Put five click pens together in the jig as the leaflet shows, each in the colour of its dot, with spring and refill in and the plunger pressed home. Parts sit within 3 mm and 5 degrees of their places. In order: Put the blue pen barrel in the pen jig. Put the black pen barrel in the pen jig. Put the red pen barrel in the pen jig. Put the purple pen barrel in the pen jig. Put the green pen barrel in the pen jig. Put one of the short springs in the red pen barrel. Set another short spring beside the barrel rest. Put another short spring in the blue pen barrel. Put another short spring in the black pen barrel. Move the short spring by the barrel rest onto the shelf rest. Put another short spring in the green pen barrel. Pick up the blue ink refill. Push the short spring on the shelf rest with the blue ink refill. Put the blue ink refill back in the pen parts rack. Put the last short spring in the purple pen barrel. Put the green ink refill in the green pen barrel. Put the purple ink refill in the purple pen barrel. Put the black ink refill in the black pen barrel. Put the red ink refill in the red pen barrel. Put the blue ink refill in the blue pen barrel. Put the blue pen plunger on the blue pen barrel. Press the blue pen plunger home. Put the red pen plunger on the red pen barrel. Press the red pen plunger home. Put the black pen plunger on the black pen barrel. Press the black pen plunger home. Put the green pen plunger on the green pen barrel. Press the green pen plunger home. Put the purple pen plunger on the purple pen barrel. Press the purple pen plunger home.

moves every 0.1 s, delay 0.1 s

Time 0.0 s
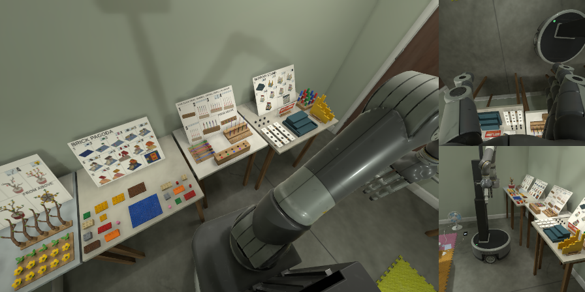C551 R668658327497600498407497464152t500408676i530590678m500590678r470590678e582546308 E480552

hold
R497499505500497500500
R492499513499491499500
R488499520498487498500
R487499524498485498500
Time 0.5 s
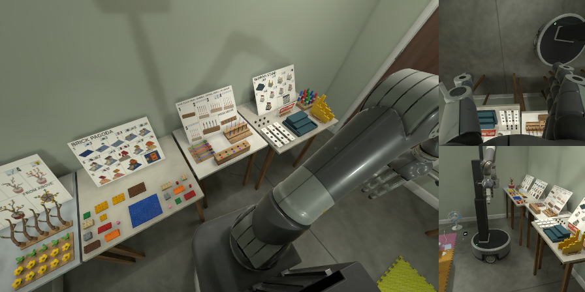C551 R666657331498600497410497456152t500408676i530590678m500590678r470590678e580545309 E480552

R486499525499484499500
R486499524499483499500
R484499526498483499500
R483499527498483499500
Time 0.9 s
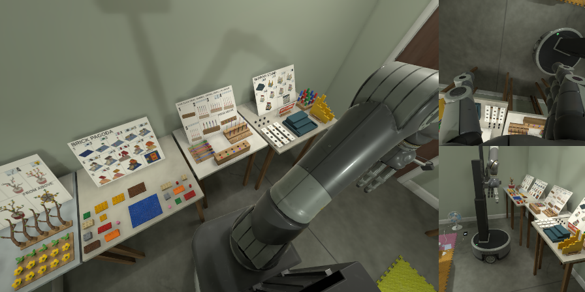C551 R660657342502600495424498435152t500408676i530590678m500590678r470590678e576543312 E480552

R484499526498483499500
R485500525499484499500e494498503
R484500524499484499500e494497502
R483500523498483498500e492497503
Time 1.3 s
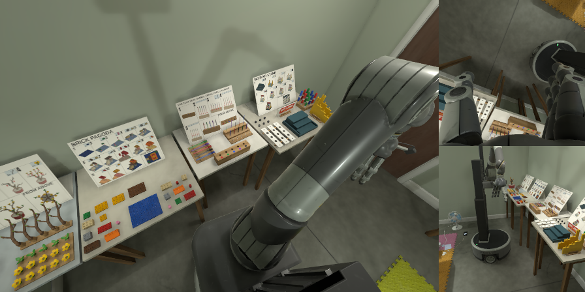C551 R654657353505600493443497418152t500408676i530590678m500590678r470590678e573543314 E480552

R482499523498483498500
R482498522499484498500
R481498522499484497500
R481500522499484497500
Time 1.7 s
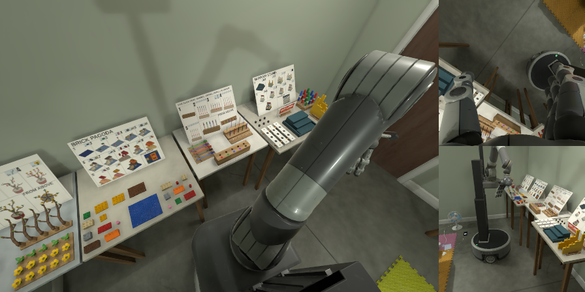C551 R646656363510599492466496406152t500408676i530590678m500590678r470590678e569541316 E480552

R480500523499483497500
R480499522499483496500
R479499522500484496500
R478500521500484495500
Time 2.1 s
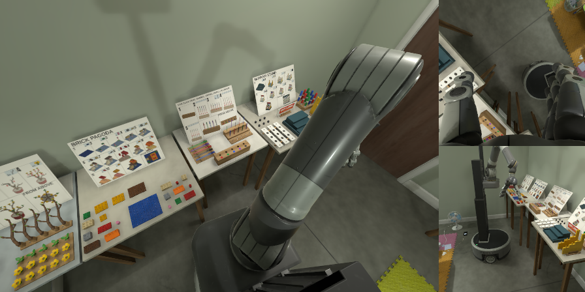C551 R638656373518598495491496400152t500408676i530590678m500590678r470590678e563539317 E480552

R478501520500484494500
R477502521500485494500
R476502521501485494500
R475501521502484494500
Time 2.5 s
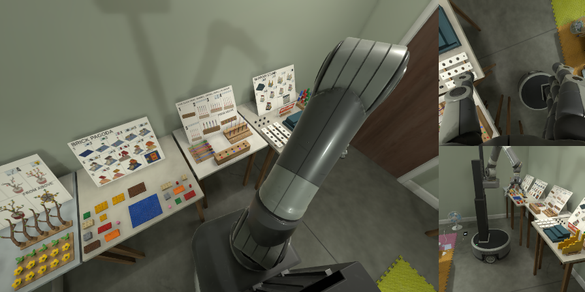C551 R629657383527596500514496401152t500408676i530590678m500590678r470590678e557537318 E480552

R474501520502484494500e488494496
R473502520502485493500e488495497
R473502520502485493500
R472501519503485493500
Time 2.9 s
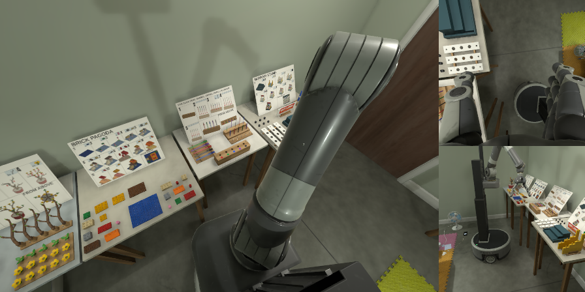C551 R618657392535593510537496407152t500408676i530590678m500590678r470590678e551534317 E480552

R473501518504486493500
R472502518504485493500
R470504517504485493500
R470504516505486494500
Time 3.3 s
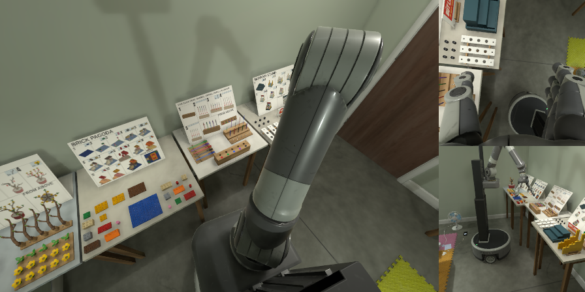C551 R606658401541588524557495418152t500408676i530590678m500590678r470590678e544533317 E480552

R470502515506485494500
R470501515506485494500
R473501513505488495500e476500504
R481502510504491497500e478501505
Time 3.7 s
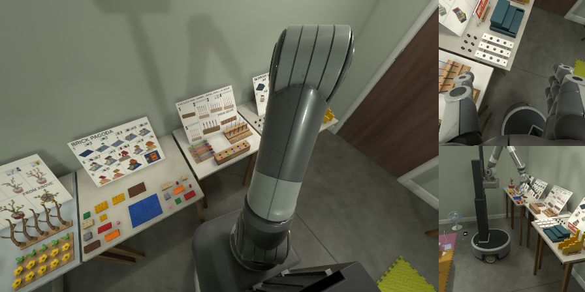C551 R592659409542582540574495432152t500408676i530590678m500590678r470590678e534532317 E480552

R487502507503493498500e477503507
R489502506503494498500e472505509
R488502506503494498500e466507511
R486501507504493498500e460510512
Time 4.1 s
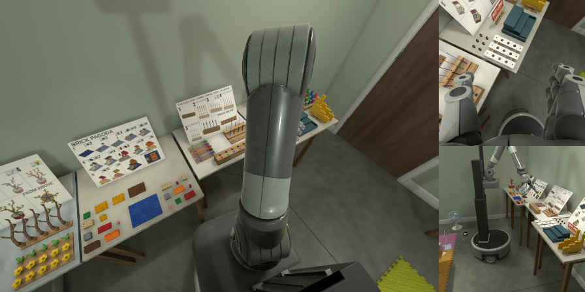C551 R586660412540578548580496440152t500408676i530590678m500590678r470590678e524533320 E480552

R483501508505492498500e459513511
R482501509505491497500e465512509
R479501510506490497500e472511508
R474503511508488497500e478510507
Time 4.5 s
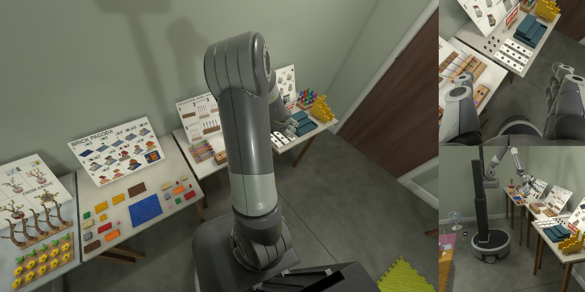C551 R579660416535573558587497451152t500408676i530590678m500590678r470590678e509537324 E480552

R471504512509486498500e487508507
R472505513509486498500e494508509
R472506513510486499500e496510512
R471508510510485500500e495512515
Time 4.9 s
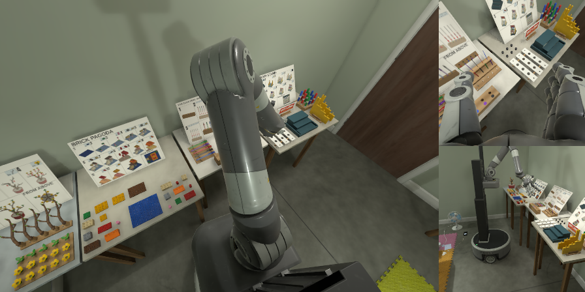C551 R566661422524564573595499470152t500408676i530590678m500590678r470590678e502541328 E480552

R469508509510485500500
R470507508510486501500
R471507508510486502500
R472509507510485502500
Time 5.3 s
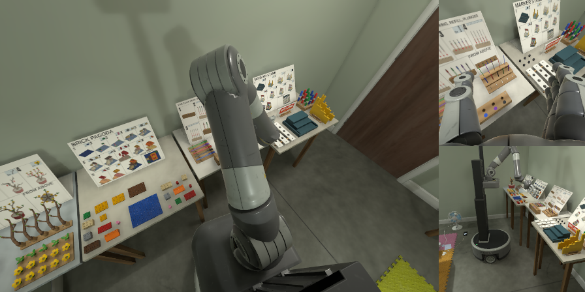C551 R552664427507552585600502491152t500408676i530590678m500590678r470590678e501546334 E480552

R472509507509485501500e506519523
R470508508509485502500e506520522
R468507508510485502500
R468507507510486502500
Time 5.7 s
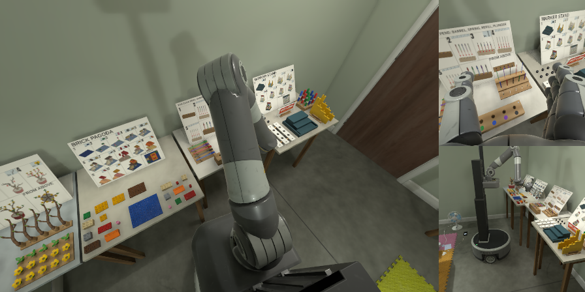C551 R538667431487540591599503513152t500408676i530590678m500590678r470590678e503554343 E480552

R469508507510486502500
R470509507510486502500e511524521
R473508507509486502500e509523519
R475507506508488501500
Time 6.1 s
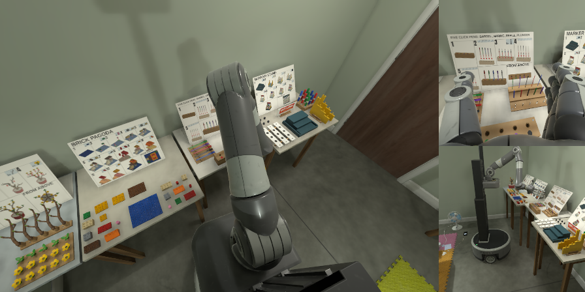C551 R524670434467526591594501534152t500408676i530590678m500590678r470590678e507563351 E480552

R478505505506490501500
R482504505505492501500
R488503503504495500500
hold
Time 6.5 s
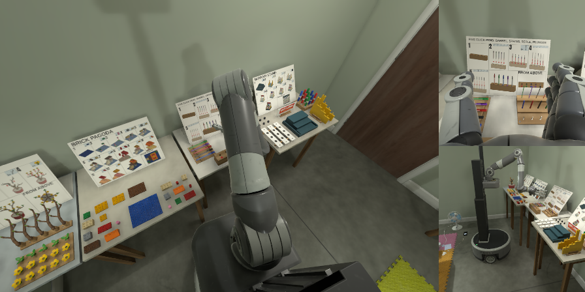C551 R515672436455518588589499546152t500408676i530590678m500590678r470590678e510570357 E480552

R500500500500499500500
R500500500
hold
R500503499497501499500
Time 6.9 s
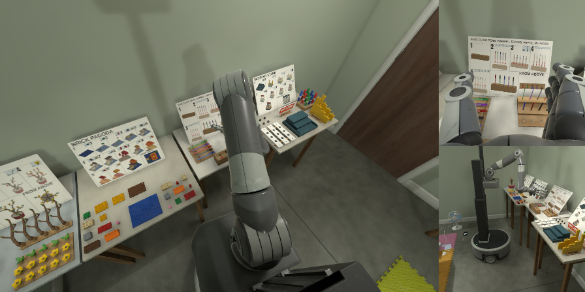C551 R514672436453517587588498548152t500408676i530590678m500590678r470590678e510571357 E480552

R499506498493502497500
R498510496490502495500
R498513494488503494500e474493489
R498513494487503494500e471493486
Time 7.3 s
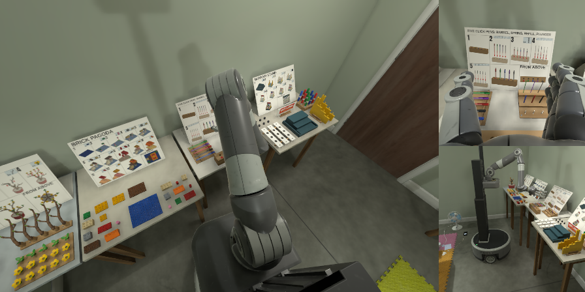C551 R514676435457529585589498546152t500408676i530590678m500590678r470590678e506569355 E480552

R498512495486503494500e472492484
R498512495486504493500
R499513496486504493500
R499514496486503493500
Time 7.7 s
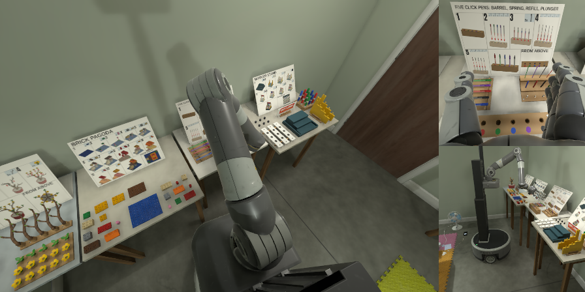C551 R513682433464549579591499541152t500408676i530590678m500590678r470590678e494566349 E480552

R499514496486503493500
R499514495486503493500e492491489
R498514495486503493500e500488491
R499512496487503493500e505488493
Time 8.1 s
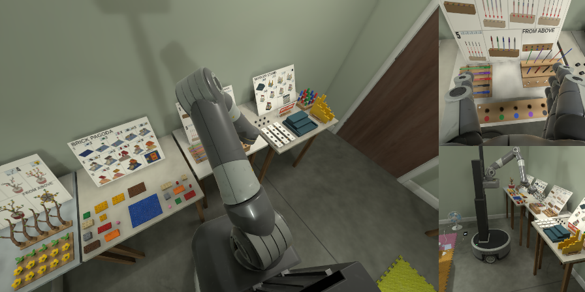C551 R513689430473568568593499538152t500408676i530590678m500590678r470590678e489563344 E480552

R498510497489503494500e508488495
R498508497491503495500e509491497
R498507497492502496500e507494499
R499505498e505497500
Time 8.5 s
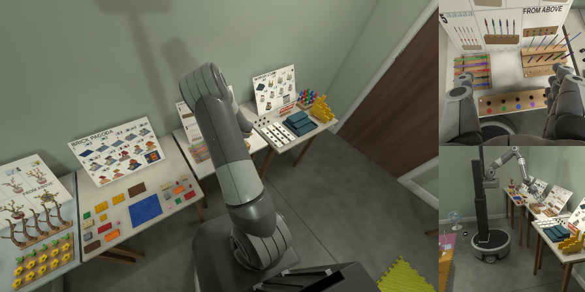C551 R512694429482579558594497534152t500408676i530590678m500590678r470590678e492559342 E480552

R500502499498500499500
hold
hold
R499500501t500501500i500499500m500499500r500499500
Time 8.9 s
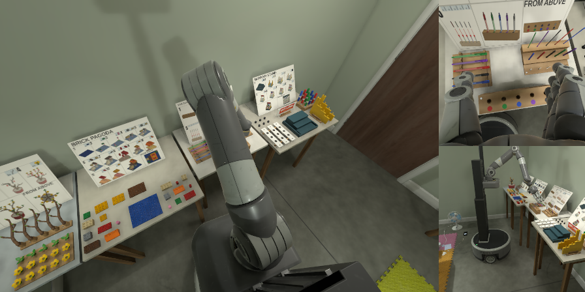C551 R512695428483581556594496534152t500408676i530590678m500590678r470590678e493558342 E480552

R495501502502500501500t500509500i500491500m500491500r500491500
R491501503504499502500t500512500i500488500m500488500r500488500
R488502505505498502500t500511499i500489499m500489499r500489499
R488503505506498502500t500508499i500490499m500490499r500490499
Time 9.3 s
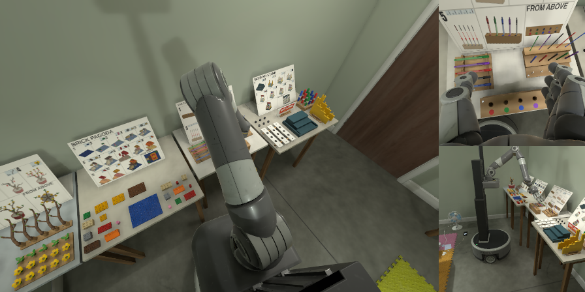C551 R510696429482579558594497534143t500415677i530582679m500582679r470582679e492559343 E480552

R487503506507499502500t500507500i500489500m500489500r500489500
R487503506508499503500t500507500i500488500m500488500r500488500
R488505507508498503500t500507500i500488500m500488500r500488500
R491507509508498503500t500507499i500488500m500488500r500488500e493517509
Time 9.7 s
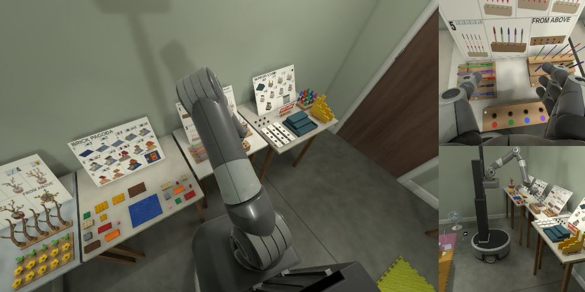C551 R504697432477572566593496536117t500426676i530566678m500566678r470566678e489563344 E480552

R493507512508498504500t500508499i500488500m500488500r500488500e496519511
R494507512508498504500t500509499i500488500m500488500r500488500
R496508512508499504500t500510500i500488500m500488500r500488500
R497509511508499504500t500510500i500488500m500488500r500488500
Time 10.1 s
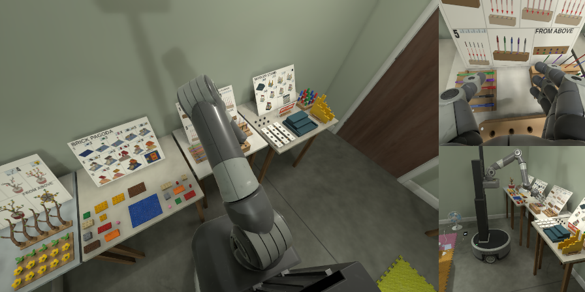C551 R500699438471562573592497539094t500434676i530552678m500552678r470552678e487570349 E480552

R497509510508499503500t500511500i500488500m500488500r500488500
R498510509508499503500t500511500i500488500m500488500r500488500
R498510508507499503500t500511500i500488500m500488500r500488500
R498509507505499503500t500512500i500488500m500488500r500488500
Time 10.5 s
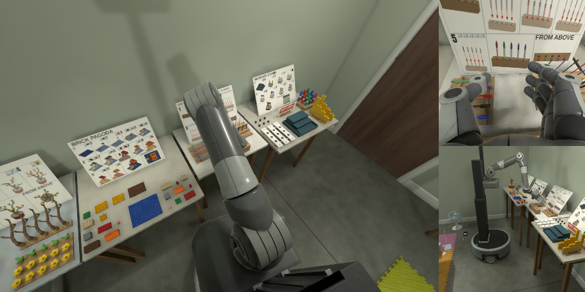C551 R499703442468552579592497540068t500446676i530538678m500538678r470538678e489578355 E480552

R499507505504500502500t500512500i500488500m500488500r500488500e502515508
R500505504504500502500t500512500i500488500m500488500r500488500e501513506
R499503503t500512500i500489500m500489500r500489500
Rt500512500i500495500m500495500r500495500
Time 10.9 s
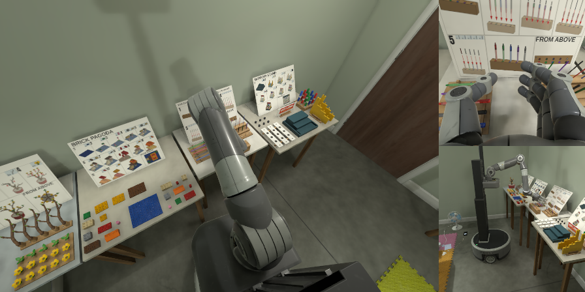C551 R499706444466547582591497540041t500459676i530524678m500524678r470524678e491585358 E480552

Rt500512500i500496500m500496500r500496500
Rt500512500
Rt500512500
Rt500504499i500497499m500497499r500497499
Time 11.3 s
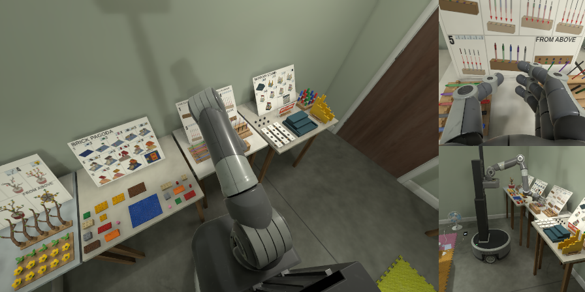C551 R498706445465546582591497540023t500473676i530519678m500519678r470519678e491585358 E480552

Rt500501500i500499500m500499500r500499500
R498498498498502501500t500503499
R495496495495506503500t500509497i500496499m500496499r500496499
R492494491493509505500t500503500i500501500m500501500r500501500
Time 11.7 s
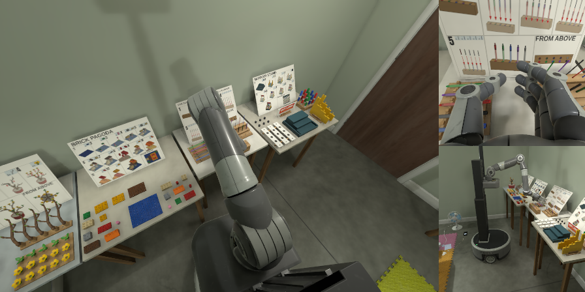C551 R498706444467548581592499538017t500477675i530518678m500518678r470518678e491585358 E480552

R491494489491510506500t500502499i500499499m500499499r500499499
R492494489490511506500t500498502i500503501m500503501r500503501
R492493488490511506500
R491493486490511507500e494478484
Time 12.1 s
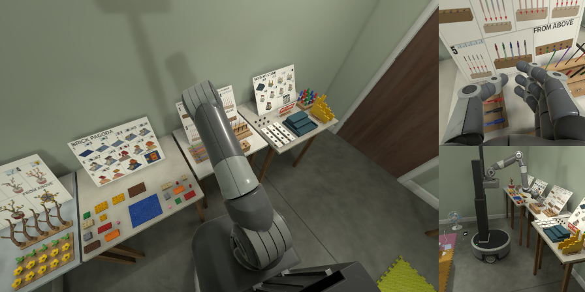C551 R495704439475556579597512522014t500480675i530517678m500517678r470517678e488576353 E480552

R491493487490512507500
R492494488489512506500
R493494489489511506500
R494496488490511506500e514480492
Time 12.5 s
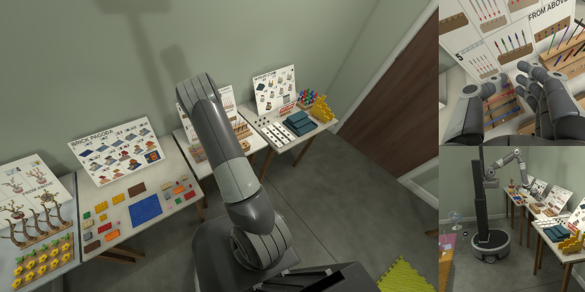C551 R491701433482565573597524502016t500479676i530519678m500519678r470519678e487567346 E480552

R494497488490511506500e519481495
R493498489490511507500e519483496
R493498489490511507500e516486496
R493499488489511506500e514488496
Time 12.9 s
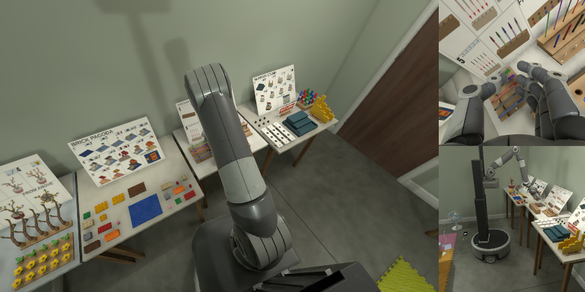C551 R489701428487574566593533481016t500479676i530519678m500519678r470519678e493559343 E480552

R493500488489511506500e515490497
R494501489490511507500e515492499
R495502489490511507500e514494500
R495501489490511507500e515494500
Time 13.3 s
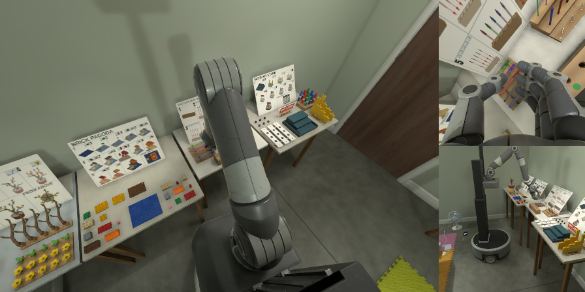C551 R486701422490582556584537460016t500479676i530519678m500519678r470519678e499555342 E480552

R494500489489511506500e514495500
R494500489489511506500e511496500
R493501489490511507500
R495503489490511507500
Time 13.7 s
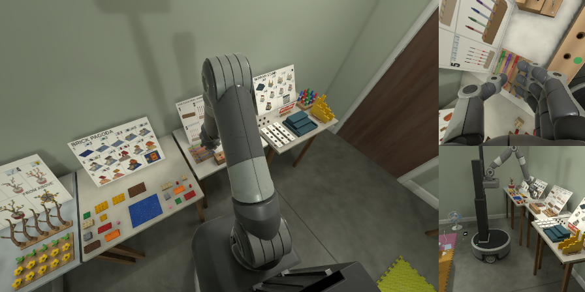C551 R484702416490589544571537441016t500479676i530519678m500519678r470519678e504552342 E480552

R496505489490511507500
R497505490491510506500
R497504491492509505500
R497502492493508504500
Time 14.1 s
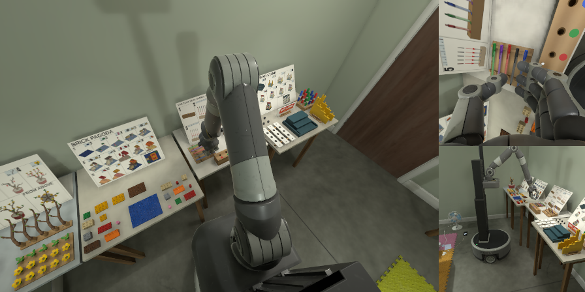C551 R482704411487594533557534425016t500479676i530519678m500519678r470519678e508552343 E480552

R497502494494506504500
R498501496496504503500
hold
hold
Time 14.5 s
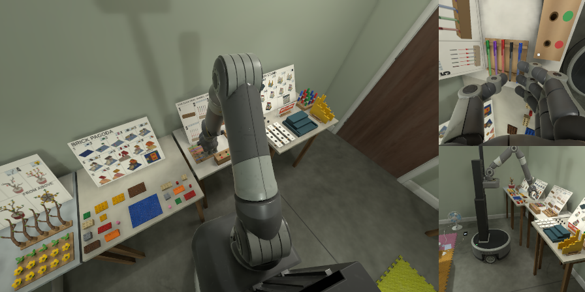C551 R480705408485595527549531418016t500479676i530519678m500519678r470519678e510553344 E480552

hold
Rr500498500
Rr500485494
hold
Rr500486494
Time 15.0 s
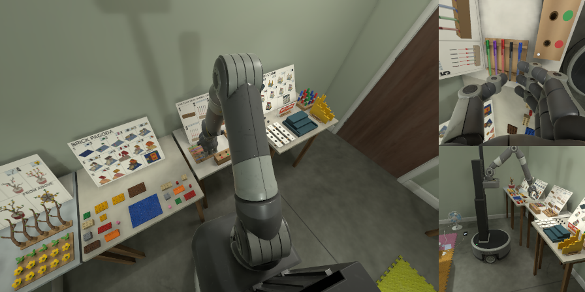C551 R480705409485595527549531418016t500479676i530519678m500519678r470515677e511553344 E480552

Rr500486493
Rr500487493
Rr500487492
Rr500487491
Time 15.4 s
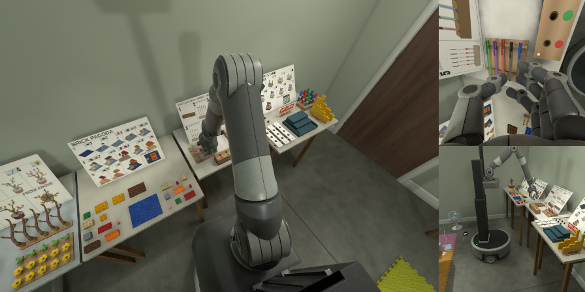C551 R480705409485595527549531418016t500479676i530519678m500519678r470499670e511553344 E480552

Rr500488491
Rr500489491
Rr500493492
Rr500495494
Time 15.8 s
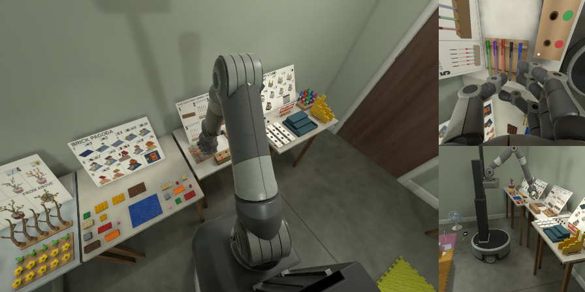C551 R480705409485595527549531419016t500479676i530519678m500519678r470482658e511553344 E480552

Rr500497495
R500501500r500498495
R499507501r500498495
R497513502r500498495
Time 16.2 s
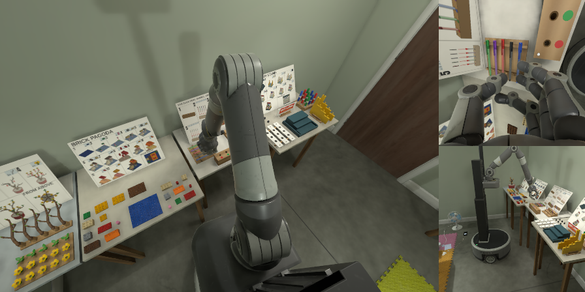C551 R480705409485595527549531419016t500479676i530519678m500519678r470477651e511553344 E480552

R497517501r500499495
R498518500501500501500r500499495
R498516499r500499495
R499513500501500500500r500499495
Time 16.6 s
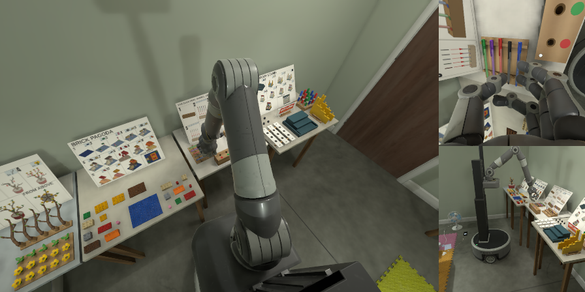C551 R479712409485595527549531419016t500479676i530519678m500519678r470475644e510558348 E480552

R498511500r500499495
R499509500r500499495
R499508500r500499495
R499506501r500500495
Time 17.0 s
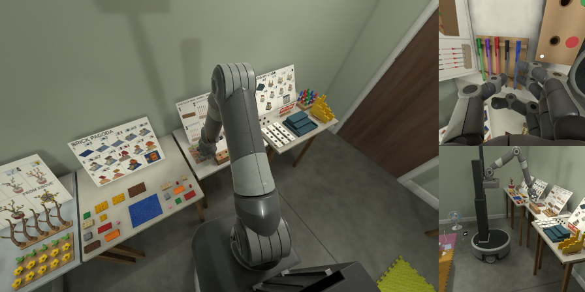C551 R479717409485595528549532419016t500479676i530519678m500519678r470474639e509562351 E480552

R499503501r500500495
Rr500500495
Rr500500495
Rr500500495
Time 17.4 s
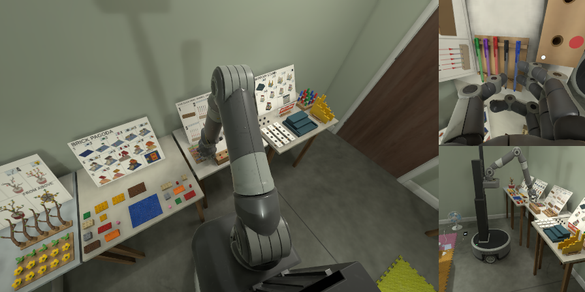C551 R478719409485595528549532419016t500479676i530519678m500519678r470473633e509563352 E480552

Rt500502500i500498500m500498500r500500495
Rr500500495
Rr500501495
Rr500501495
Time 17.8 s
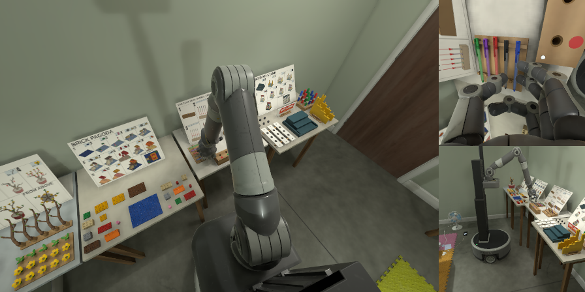C551 R478719409485595528549532419015t500480676i530518678m500518678r470474626e509563352 E480552

Rr500501496
Rr500501497
hold
Rr500500499
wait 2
R500502500499500500500
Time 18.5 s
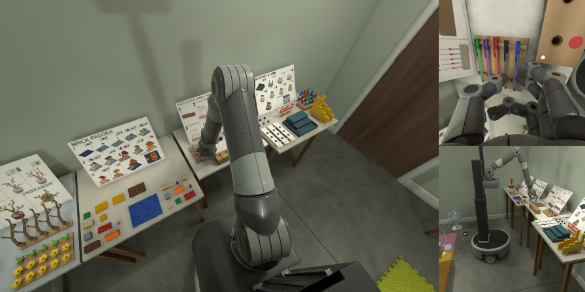C551 R478719409485595528549532419012t500481676i530517678m500517678r470475619e509563352 E480552

R499505500497500499500
R499507500496500497500
R498508500496499497500
R498508500496499497500
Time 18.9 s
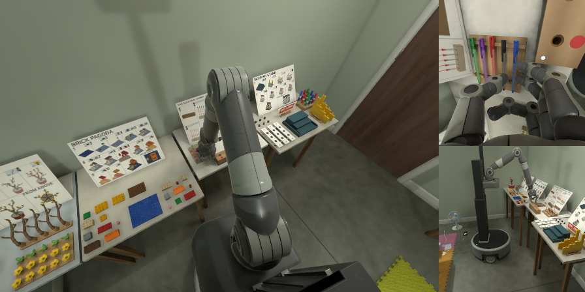C551 R478721409487596524550527418012t500481676i530517678m500517678r470475619e506565352 E480552

R500509500496500498500
R500508500
R500507500
R500506499
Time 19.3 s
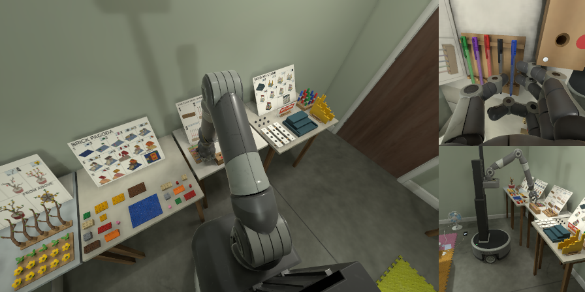C551 R478725409489597520551522417012t500481676i530517678m500517678r470475619e502568353 E480552

R500505500
R500503500
R500502500
hold
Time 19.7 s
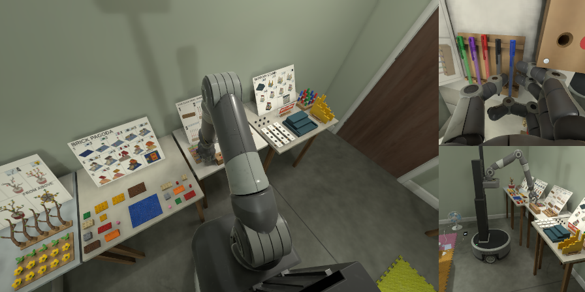C551 R478727409489597520551522417012t500481676i530516678m500516678r470475619e502569354 E480552

hold
Ri500501500m500501500
R500501500i500502500m500502500
hold
Ri500503501
hold
